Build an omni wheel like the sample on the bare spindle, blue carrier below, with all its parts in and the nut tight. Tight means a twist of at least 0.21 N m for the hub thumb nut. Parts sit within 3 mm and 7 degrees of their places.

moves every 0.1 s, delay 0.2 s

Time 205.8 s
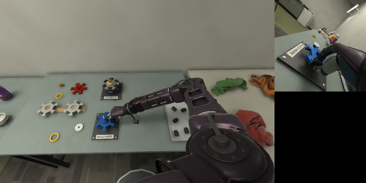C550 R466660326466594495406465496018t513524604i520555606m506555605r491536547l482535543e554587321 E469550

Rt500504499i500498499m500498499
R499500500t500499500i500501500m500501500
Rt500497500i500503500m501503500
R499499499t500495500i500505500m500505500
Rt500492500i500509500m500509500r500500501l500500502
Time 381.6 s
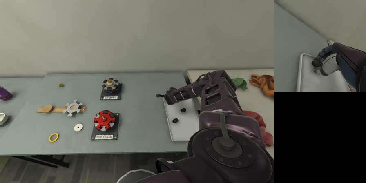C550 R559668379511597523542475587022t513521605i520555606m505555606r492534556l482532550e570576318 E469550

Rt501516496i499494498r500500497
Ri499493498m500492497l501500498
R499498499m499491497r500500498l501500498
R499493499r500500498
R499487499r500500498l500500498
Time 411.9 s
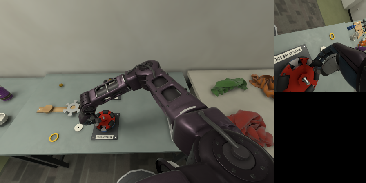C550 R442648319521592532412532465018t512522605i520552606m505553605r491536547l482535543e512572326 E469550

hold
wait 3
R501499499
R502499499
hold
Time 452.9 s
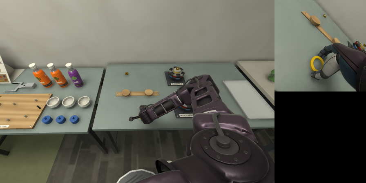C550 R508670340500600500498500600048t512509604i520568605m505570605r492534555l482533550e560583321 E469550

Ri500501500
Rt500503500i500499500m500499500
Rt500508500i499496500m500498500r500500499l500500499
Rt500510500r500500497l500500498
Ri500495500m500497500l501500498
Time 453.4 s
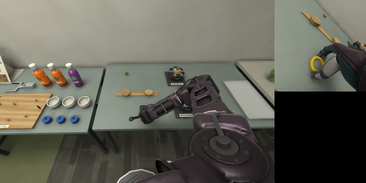C550 R508670340500600500498500600046t513509605i520567605m505568605r492534555l482533550e561583321 E469550

Rt500509499m500496499l501500498
Rr500500498l501501498
Ri499495499r500500498l500500498
R500501499
R500496499r500500498l500500498
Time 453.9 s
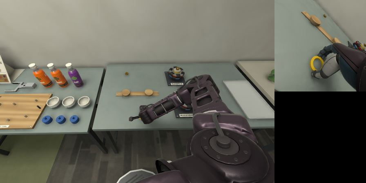C550 R508670340500600500498500600045t512510605i520567606m505568605r492534552l483533547e561583321 E469550

R500490499
R500486499
R500487499i500495500m500496500r499501499l500501499
R500493500
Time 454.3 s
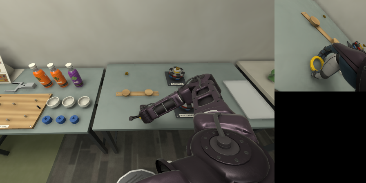C550 R508668340500600500498500600045t512510604i520567605m505568605r492534550l482533545e561582320 E469550

hold
hold
Rr500501499l500501499
R500498500500501500500
R504492508500505500500
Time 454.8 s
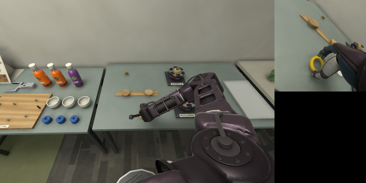C550 R508665340500600500498500600045t512510604i520567605m505568605r491534549l482534544e563580320 E469550

R510486519500511500500e504489502
R519481531500514500500e508483502
R528479537500516499500e515481499
R535477538501517499500e518482496
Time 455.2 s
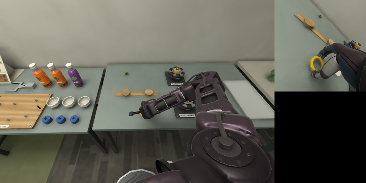C550 R510662344500600500506500600045t512510604i520567605m505568605r491535548l482535543e564578321 E469550

R539477534501518500500e518483495
R542478530501519500500e518484494
R544479525500519499500e518486492
R547479520500519499500e519487490
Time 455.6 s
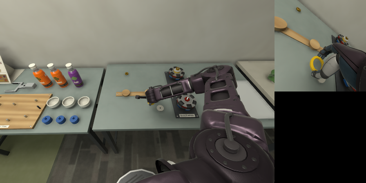C550 R524653360500600500530500595044t512510604i520567605m505568605r491535548l482535543e570570320 E469550

R549481512500519499500e520488488
R552481506501519499500e522489485
R552482501501519500500e522488484
R554485494500519500500
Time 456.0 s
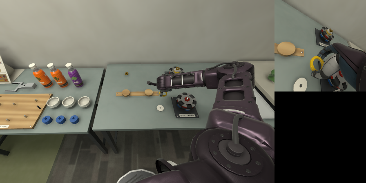C550 R544645369501600500556500583044t512510604i520567605m505568605r491535548l482535543e579565316 E469550

R553489489500518499500
R548495483500517499500
R541501480500516499500
R527509484500513500500
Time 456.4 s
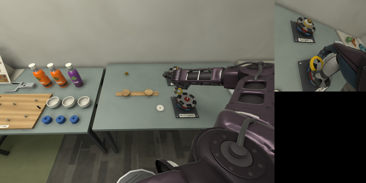C550 R567639367501600500576500565044t512510604i520567605m505568605r491535548l482535543e588560308 E469550

R514517490500510500500
R505523495500506499500
R500523499t502508499
R498514501
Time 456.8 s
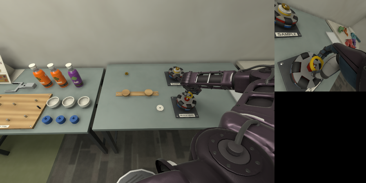C550 R580642361501600500587500549044t512510604i520567605m505568605r491535548l482535543e591560304 E469550

R498505500
hold
hold
R501499499
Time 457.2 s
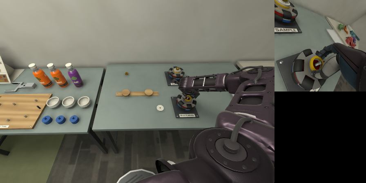C550 R580649361501600500588499547044t513510604i520567605m505567605r491535548l482535543e589562307 E469550

R502500499
R502502499t499508499
R501503499
R500504499
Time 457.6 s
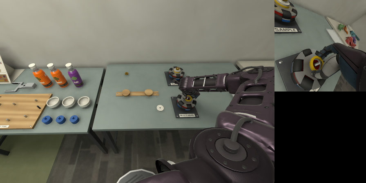C550 R581649361501600500588499547044t513510604i520567605m505567605r491535548l482535543e589562306 E469550

R499504499
R499503500
R499503500
hold
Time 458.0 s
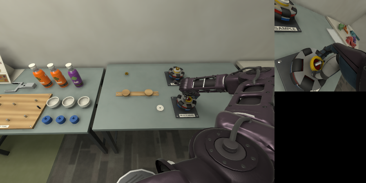C550 R581651361501600500588499547044t512510604i520566605m505567605r491535548l482535543e589563307 E469550

Rt502509500
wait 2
R497498501496500497500
R496495503493500494500
R496496503495500495500
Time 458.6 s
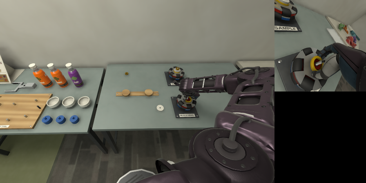C550 R581651361501600500588499547044t512510604i520566605m505567605r491535548l482535543e589563307 E469550

R498499501
R499503499500500499500
R499505498
hold
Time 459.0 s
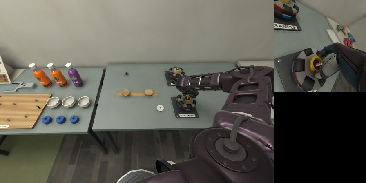C550 R580650362507600493588497548044t513510604i520566605m505567605r491535548l482535543e586564309 E469550

hold
hold
Rt500504500i499497500m500498500
Rt501500500i500499500m500499500
Rt500498500i500502500m500502500
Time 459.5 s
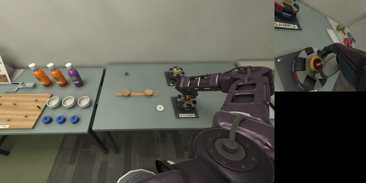C550 R580652362508599493588496548045t513510604i520567606m505567605r491535548l482535543e585564310 E469550

Rt500496500i500504500m500504500
Rt500496500i500505500m500505500
hold
Rt500497500
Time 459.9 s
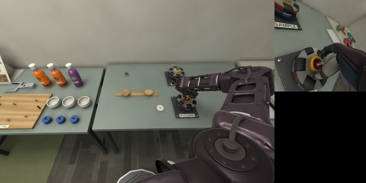C550 R580652362508600493588496548050t513508604i520569606m505570606r491535548l482535543e585564310 E469550

Rt500499500i500501500r500500502l500500501
Rt500501500l500499503
Rt500501500r500499505
Rr500500503l500498504
Rr500500503l500500503
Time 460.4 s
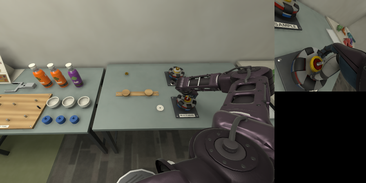C550 R580652362508599494588496548055t513505604i520572606m505573606r491535550l482534545e585564310 E469550

R499496499r500500502
R499492499l501500501
R499489499r500500501l500500501
R500485499r500500501
